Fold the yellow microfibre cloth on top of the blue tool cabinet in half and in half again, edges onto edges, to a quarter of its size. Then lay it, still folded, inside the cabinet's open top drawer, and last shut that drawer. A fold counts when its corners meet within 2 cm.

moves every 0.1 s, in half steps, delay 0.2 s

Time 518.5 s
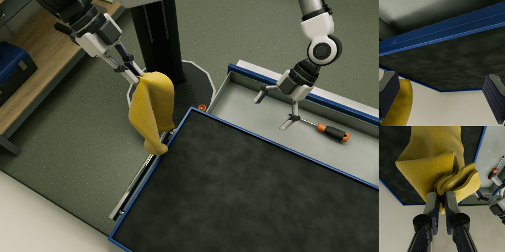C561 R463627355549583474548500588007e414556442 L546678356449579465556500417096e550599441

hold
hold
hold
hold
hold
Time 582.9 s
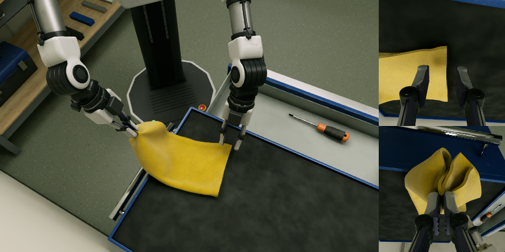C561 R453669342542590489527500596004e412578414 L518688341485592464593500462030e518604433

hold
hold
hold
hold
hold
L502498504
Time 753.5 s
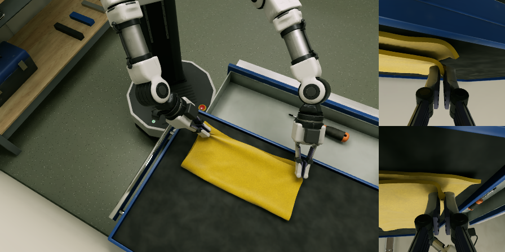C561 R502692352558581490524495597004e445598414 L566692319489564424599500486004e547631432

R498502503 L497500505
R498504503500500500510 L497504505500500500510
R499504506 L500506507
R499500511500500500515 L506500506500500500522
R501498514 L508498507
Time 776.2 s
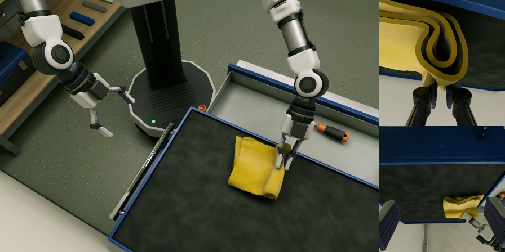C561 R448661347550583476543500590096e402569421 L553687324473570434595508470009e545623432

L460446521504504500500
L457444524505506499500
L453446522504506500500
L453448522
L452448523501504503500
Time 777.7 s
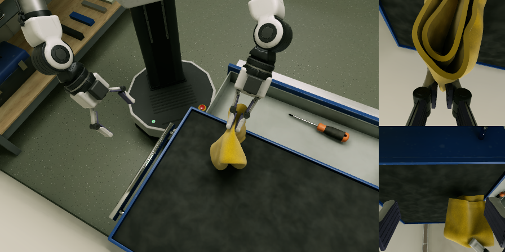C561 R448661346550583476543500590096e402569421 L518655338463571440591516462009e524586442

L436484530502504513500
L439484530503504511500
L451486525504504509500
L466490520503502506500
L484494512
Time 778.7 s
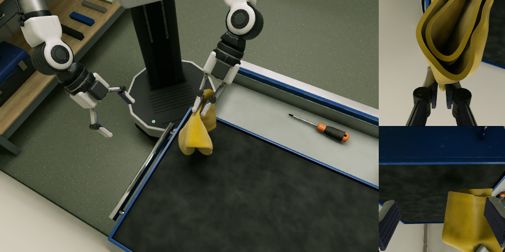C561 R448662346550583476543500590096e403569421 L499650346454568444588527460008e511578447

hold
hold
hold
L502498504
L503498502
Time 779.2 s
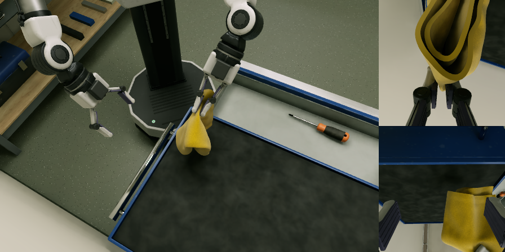C561 R448661346550583476543500590096e402569421 L499650346453568443588527460008e511579447

hold
hold
hold
hold
hold
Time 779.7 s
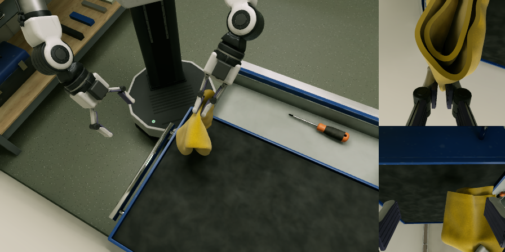C561 R448662346550583476543500590096e403569421 L499650345453568443588527460008e512579447

hold
hold
hold
hold
hold
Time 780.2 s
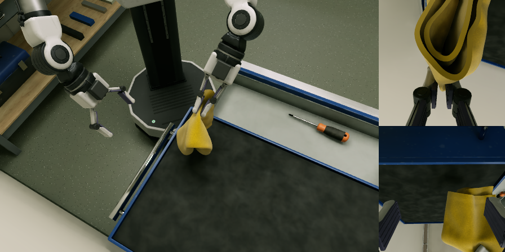C561 R448661346550583476543500590096e403569421 L499650345453568443588527460008e512579447

hold
hold
hold
hold
hold
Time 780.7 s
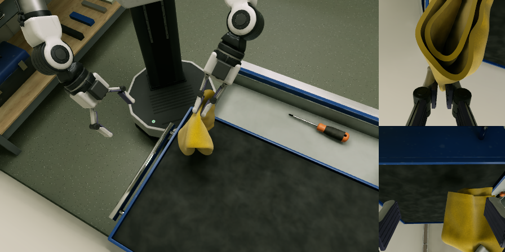C561 R448661346550583476543500590096e403569421 L499650345453568443588527460008e512579447

hold
hold
hold
hold
hold
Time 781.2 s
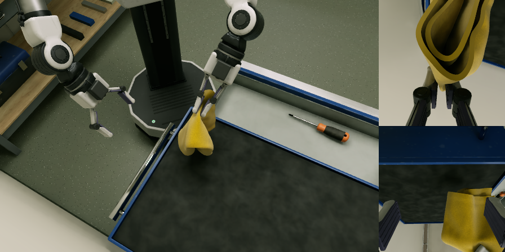C561 R448661346550583476543500590096e403569421 L499650345453568443588527460008e512579447

hold
hold
hold
hold
hold
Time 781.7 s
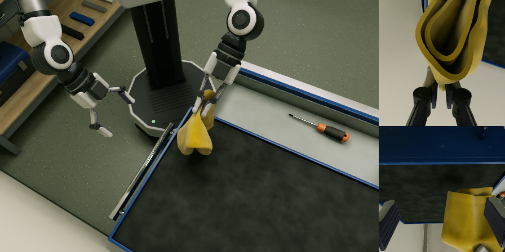C561 R448661346550583476543500590096e403569421 L499650345453568443588527460008e512579447

hold
hold
hold
hold
hold
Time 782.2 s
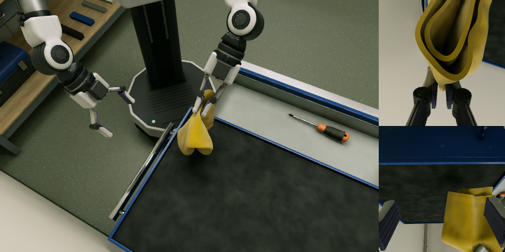C561 R448661346550583476543500590096e403569421 L499650345453568443588527460008e512579447

hold
hold
hold
hold
hold
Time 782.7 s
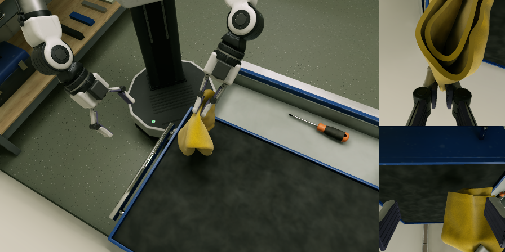C561 R448661346550583476543500590096e403569421 L499650345453568443588527460008e512579447

hold
hold
hold
L509500501500504493500
L521500496496506484500
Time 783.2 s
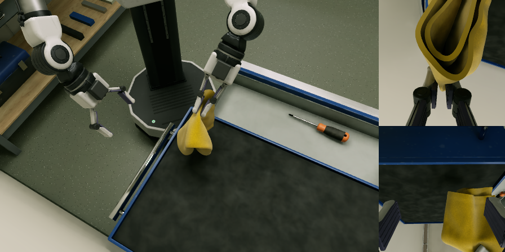C561 R448661346550583476543500590096e403569421 L499650345453568443588527460008e512579447

L531500490494508474500
L536498489491508467500
L536498489490508465500
L537498487490508465500
L537498487490508465500
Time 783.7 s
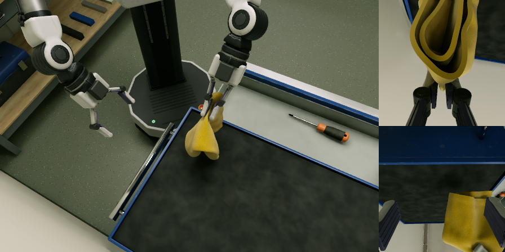C561 R448662346550583476543500590096e403569421 L505651343463573443588509454008e513580446

L537498487490508465500
L530498492492506470500
L521498496493504480500
L512498500497502489500
hold
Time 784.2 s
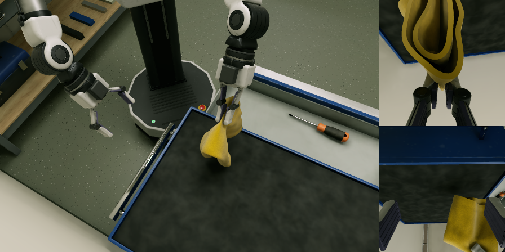C561 R448662346550583476543500590096e402569421 L514651339479577440584483449008e513580446

hold
hold
L500498504
hold
hold
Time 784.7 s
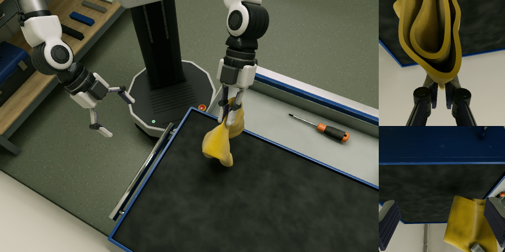C561 R448661346550583476543500590096e402569421 L514651339481577440583480448008e513580446

hold
hold
hold
hold
hold
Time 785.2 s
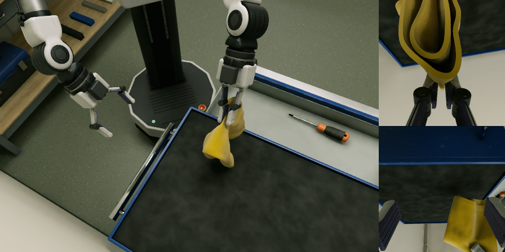C561 R448661346550583476543500590096e402569421 L514651339481577440583480448008e513580446

hold
hold
hold
L500500504
L499514506498498499500
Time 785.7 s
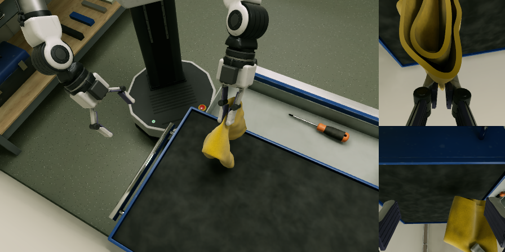C561 R448661346550583476543500590096e402569421 L514651339481577440583480448008e513580446

L499528506
L506542501500498500500
L519550495502498504500
L534552489506496506500
L543548485506496506500
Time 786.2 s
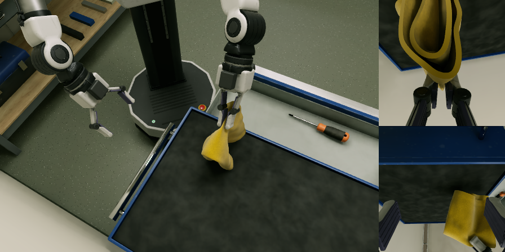C561 R447661347550583476543500590096e402569421 L515657339482577439584480449008e512582445

L546540485507496508500
L547538483506494510500
L548536484506494513500
L549538482506492513500
L551536483504492514500
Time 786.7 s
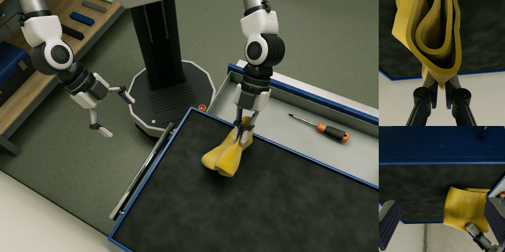C561 R448661346550583476543500590096e402569421 L525668334478580443587489452008e523592438

L551536483502492513500
L550534485499492513500
L550532485499490513500
L550532485497490514500
L550534485495490513500
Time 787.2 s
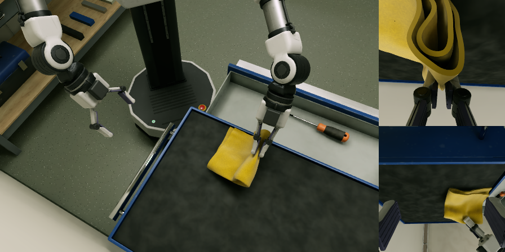C561 R448661346550583476543500590096e402569421 L537678329473578444590501457008e534607433

L553534484491488511500
L550532485488488509500
L540522491490490506500
L525514496493492505500
L512506500
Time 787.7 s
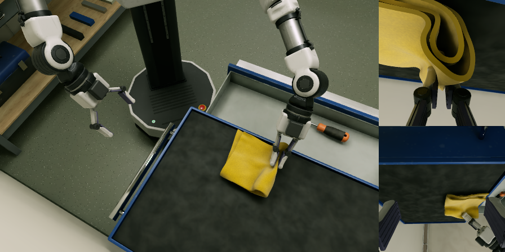C561 R448661346550583476543500590096e402569421 L550686324470572438593508465008e543623431

L502502504
L499498506498498499500
hold
hold
hold
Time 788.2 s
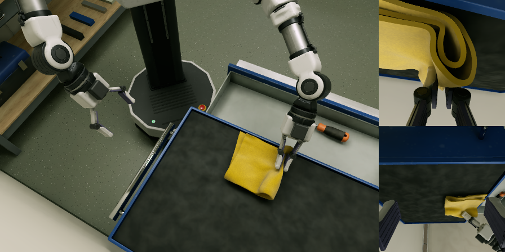C561 R448661346550583476543500590096e402569421 L553688323471570435594509467008e545627432

hold
L497498505
L496498507
hold
L496496507
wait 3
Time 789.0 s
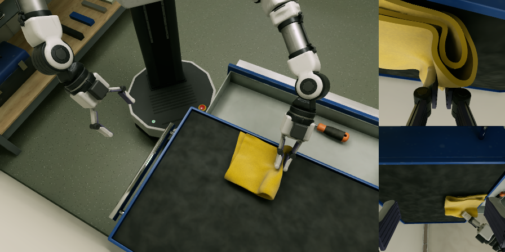C561 R448661346550583476543500590096e402569421 L552688323471570435594508467008e545626432

hold
R517506503
R535514504499498497500
R557524505499496495500
R569530505500496493500
R573534505501496491500
R573532505501496491500
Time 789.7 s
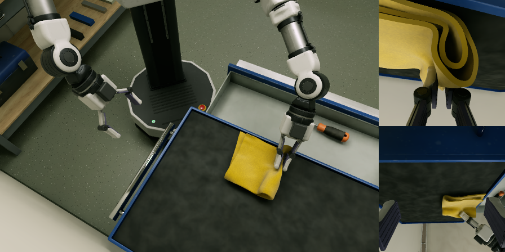C561 R454664347552582477542499591096e408571420 L552688323471570435594508467008e545626432

R572532507499496490500
R572532507499496490500
R571532504499496490500
R572532502499494490500
R572534502499496490500
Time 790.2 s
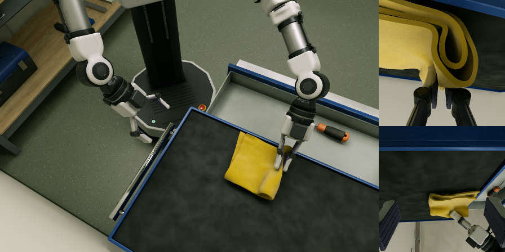C561 R472673347557579479539496592096e423578417 L552688323471570435594508467008e545626432

R571534501498496492500
R570536499496498491500
R571536497497498489500
R572536495495498488500
R567534495494498490500
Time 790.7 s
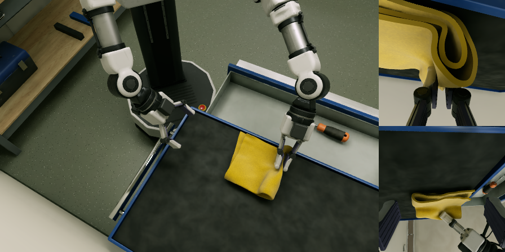C561 R490682347563575480536495593096e436588415 L552688323471570435594508467008e545626432

R554528499496498491500
R537518500
R516506500
R503500502
hold
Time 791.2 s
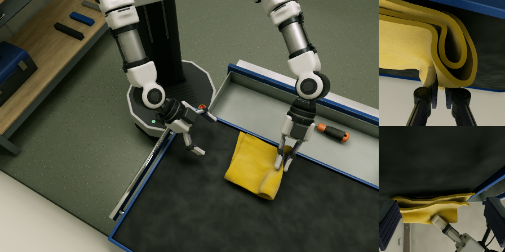C561 R505690346568570480534494594096e444600413 L552688323471570435594508467008e545626432

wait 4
R496498502
hold
hold
hold
R506492497499500502492
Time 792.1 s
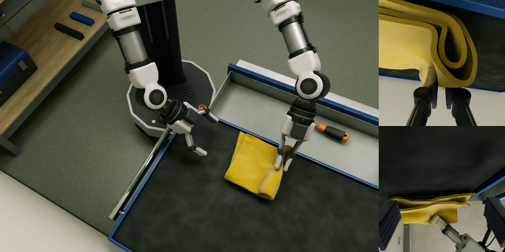C561 R506690346569570479534495594096e444600413 L552688323471570435594508467008e545626432

R518486489498502503478
R529478482499506506500
R534476476499508506481
R538474473498508508500
R540480474498506508488
R543488474499506506500
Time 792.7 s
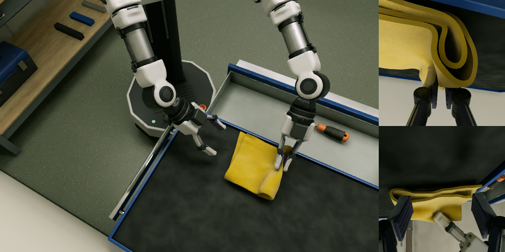C561 R511687342565572477537496593064e447602414 L552688323471570435594508467008e545626432

R544498475500506504491
R545506473498508503500
R542510475498508503496
R533510482
R520504489499504502500
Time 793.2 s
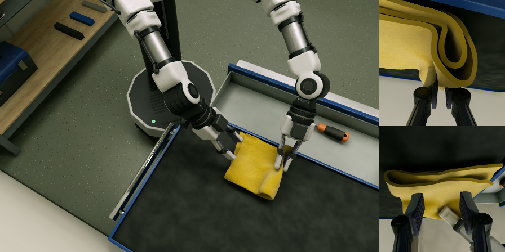C561 R522685335560576473542499591044e451613412 L552688323471570435594508467008e545626432

hold
R499498502
hold
hold
hold
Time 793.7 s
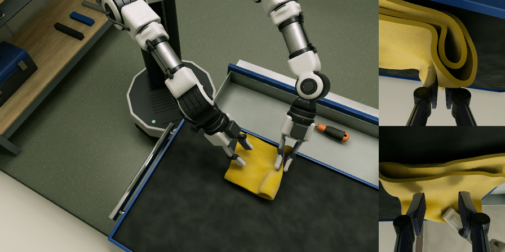C561 R528686331557577471544500590040e453625410 L552688323471570435594508467008e545626432

hold
hold
R492498509
hold
hold
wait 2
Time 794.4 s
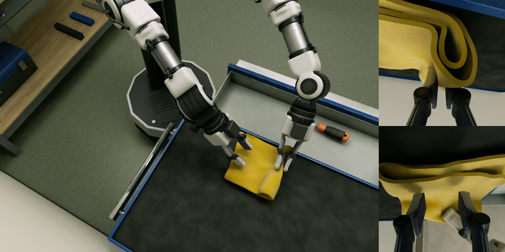C561 R528687331557577471544500590040e453624411 L552688323471570435594508467008e545626432

R494500506
R494504506
R494508506
R494510506
R495510504
R495510504
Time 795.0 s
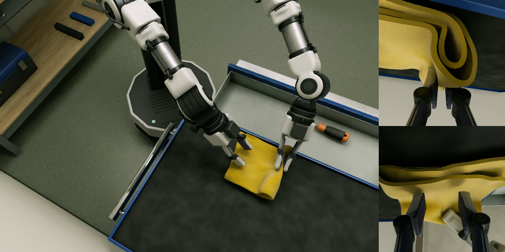C561 R528688331557577471544500590040e453624410 L552688323471570435594508467008e545626432

R496510507
R496510507
R496510507
R494510506
R494510506
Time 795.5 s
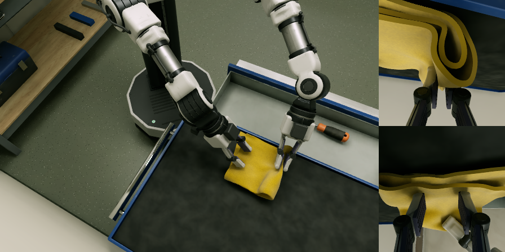C561 R528691331557577471544500590040e453626410 L552688323471570435594508467008e545626432

R494512506
R494496506
R494494506
hold
hold
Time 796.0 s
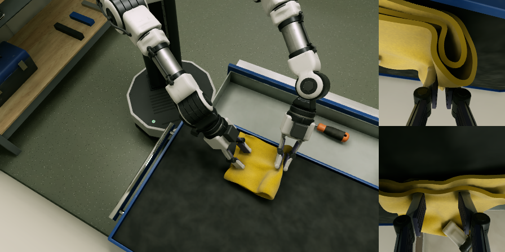C561 R528692331558576471544501590040e453628410 L552688323471570435594508467008e545626432

hold
hold
R494498506500500500490
hold
hold
R497498505501500498497
